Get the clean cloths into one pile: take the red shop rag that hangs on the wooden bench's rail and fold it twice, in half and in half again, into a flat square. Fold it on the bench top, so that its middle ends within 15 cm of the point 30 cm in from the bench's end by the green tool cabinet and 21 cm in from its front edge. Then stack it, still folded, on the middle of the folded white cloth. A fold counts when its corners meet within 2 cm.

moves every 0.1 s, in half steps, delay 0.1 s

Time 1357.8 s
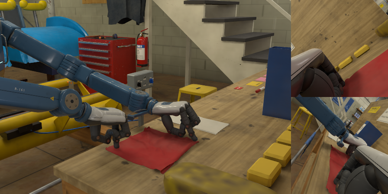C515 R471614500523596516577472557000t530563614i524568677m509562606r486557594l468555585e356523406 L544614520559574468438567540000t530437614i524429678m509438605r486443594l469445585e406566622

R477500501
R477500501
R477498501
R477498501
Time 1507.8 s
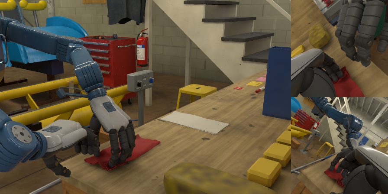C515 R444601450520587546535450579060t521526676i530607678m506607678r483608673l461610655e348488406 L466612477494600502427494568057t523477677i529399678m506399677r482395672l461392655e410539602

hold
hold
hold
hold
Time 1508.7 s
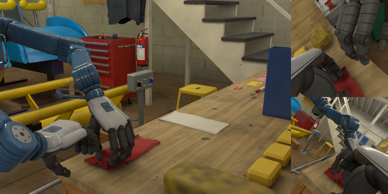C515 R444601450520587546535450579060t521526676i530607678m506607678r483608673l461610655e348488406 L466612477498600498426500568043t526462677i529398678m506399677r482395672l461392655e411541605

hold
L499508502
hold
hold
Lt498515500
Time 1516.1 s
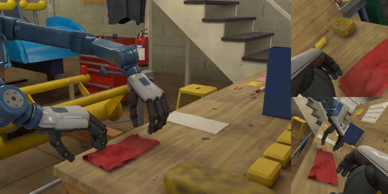C515 R451596457523594527581466547060t521526676i530607678m506607678r483608673l461610655e337472408 L497601518500600499431501573066t521480677i529393678m506393678r482392672l461390655e418535636

R510498517494528508500 Li500503500m500501500
R508496516497526508500 Lt500499500i501500500m499500500
R507496517497522508500 Lt500499500
R508496516495522506500 Li500499500m500499500
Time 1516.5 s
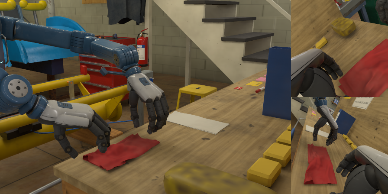C515 R453596459520596520592474529060t521526676i530607678m506607678r483608673l461610655e330482404 L497601518500600499431501573060t521475677i530394678m506394678r482392672l461390655e418535636

R510498517494526508500
R512498521494530508500
R515500521495532511500 L499498502
R518502520495532511500 L500500500
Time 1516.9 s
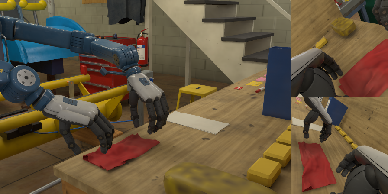C515 R455596462517598513598482510060t521526676i530607678m506607678r483608673l461610655e328496400 L497601518500600499431501573060t521474677i530393678m506393678r482392673l461390655e418535636

R519506518495532511500 L501502498
R519508521495532511500 L500504497500502500500
R521510522493532510500 L500504497
R524510522493532510500 L502504497
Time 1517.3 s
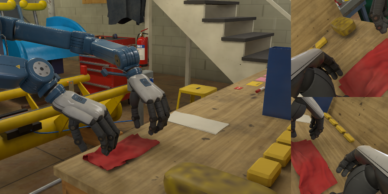C515 R459598466511599507598490485060t521526676i530607678m506607678r483608673l461610655e335514400 L497602518500600499432501573060t521474677i530393678m506393678r482392673l461389655e418536635

R524510522495532511500 L502504497
R524512522495530511500 L502504497
R520516520495526511500 L501506498500502500500
R516520516494520508500 L501508498
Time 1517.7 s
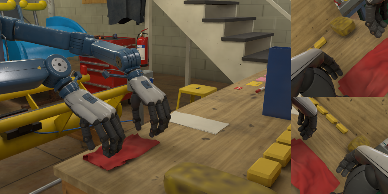C515 R464601470504600503592497462060t521526676i530607678m506607678r483608673l461610655e347537405 L498604516500600499432501573060t521474677i530393678m506393678r482392672l461389655e417537632

R509524511496512505500 L498512499
R504526505 L496514499500500497500
R499520502497502500500 L496510502
R499514502 L496506502
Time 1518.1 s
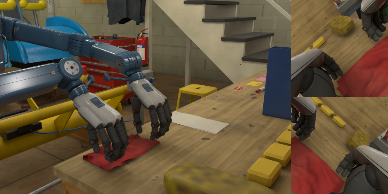C515 R467606472500600501588500452060t521526676i530607678m506607678r483608673l461610655e354548411 L499607516500600499433501574060t521474677i530393678m506393678r482392673l461389655e417538631

hold
hold
hold
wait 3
L497496500
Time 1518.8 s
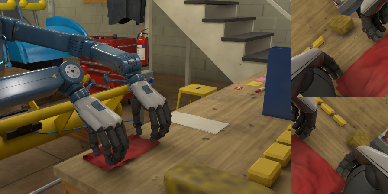C515 R467608472500600499588500452060t521526676i530607678m506607678r483608673l461610655e355549411 L499608516501600499433501574060t521474677i530393678m506393678r482392672l461389655e417539631

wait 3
R499504502 L499502502
R499510502 L499508502
R499516502 L497514500e497502483
R498516499 L500514500e496504482
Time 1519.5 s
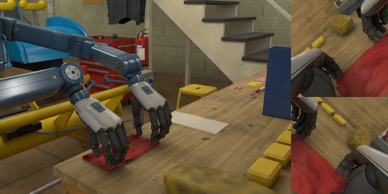C515 R467610472500600500588500452060t521526676i530607678m506607678r483608673l461610655e355550411 L499609516501600499433501574060t521474677i530393678m506393678r482392673l461389655e416540630

R498514499 L500512500
R499510502 L497510500
R499506502 L496506502
L498506503
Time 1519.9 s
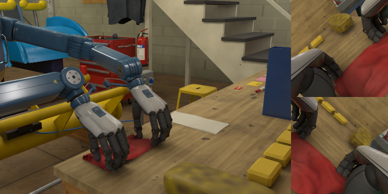C515 R467613472500600500588500452060t521526676i530607678m506607678r483608673l461610655e354551412 L500612515500600500433501574060t521474677i530393678m506393678r482392673l461389655e416540629

hold
Rm500501501
R496504502500500500500 Lt501500500i500508500m500507500r500508500l500507500
Ri500501501
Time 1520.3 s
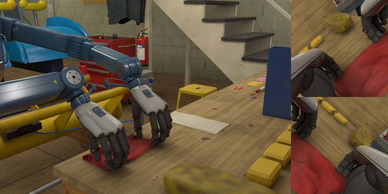C515 R467613472500600500588500452060t521526676i530607678m506607677r483608673l461610655e354551412 L499612515500600500433500574060t521474677i530393678m506393678r482392672l461389655e416540628

Rt500500501 Lm500507500l500506500
Ll500503500
hold
R499506502
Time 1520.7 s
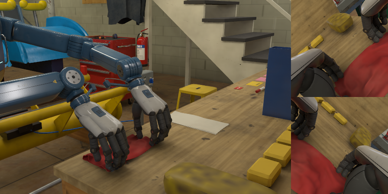C515 R467613472500600500588500452060t521526677i530607678m506607678r483608673l461610655e354551412 L500612515500600500433500574053t521474676i530401678m506400678r482400672l460397655e416540628

Rt501499500
Ri500501500
hold
Rm499502500
hold
Ri500501499
Rm500501500
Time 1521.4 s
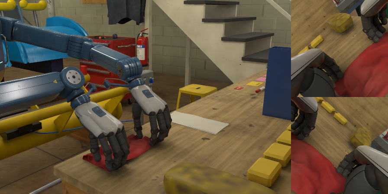C515 R467613472500600500588500452061t521526677i530607678m505608678r483608673l461610655e354551412 L500612515500600500433500574052t521474676i530401678m506401678r482400672l460398655e416540628

Ri500495500m501495500r500496500l500496500
hold
hold
hold
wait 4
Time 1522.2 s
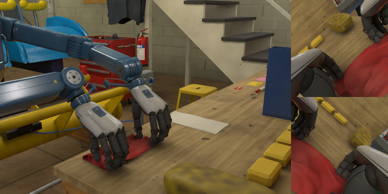C515 R467613472500600500588500452056t521525677i530602678m506603678r483604673l461607655e355551412 L500612515500600500433500574052t521474676i530401678m506401678r482400672l460398655e416540628

hold
hold
L498504503497500498500
L498502503
L498502503497500498500
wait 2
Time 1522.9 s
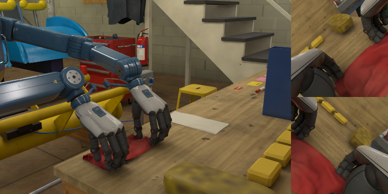C515 R467613472500600500588500452056t521525677i530602678m506603678r483604673l461607655e354551412 L500612515501600499433502574053t521475676i530401678m506401678r482400672l460398655e416540629

hold
Li500506500m500506500r500506500l501505500
hold
hold
hold
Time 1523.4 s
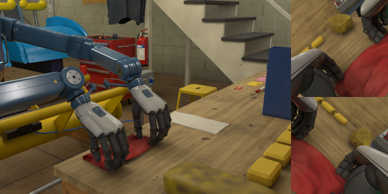C515 R467613472500600500588500452056t521525677i530602678m506603678r483604673l461607655e354551412 L500612515501600498433502574048t521475676i530406678m506406678r482405672l461402655e416541630

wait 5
R493502503496500492500 L496502505495500496500
R492498504492500487500 L494498505490500493500
hold
R498502503498500496500
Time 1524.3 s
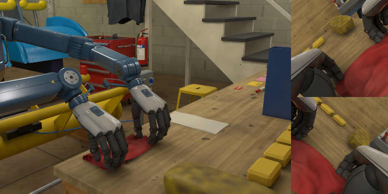C515 R467612472505600498588495452056t522525677i530602678m506603678r483604673l461606655e353551411 L500611515504600496433506574047t521475676i530407678m506407678r482406672l461403655e416541633

Rt501500500 L499502502498500499500
hold
Li500505500m500506501r500506501l500508500
hold
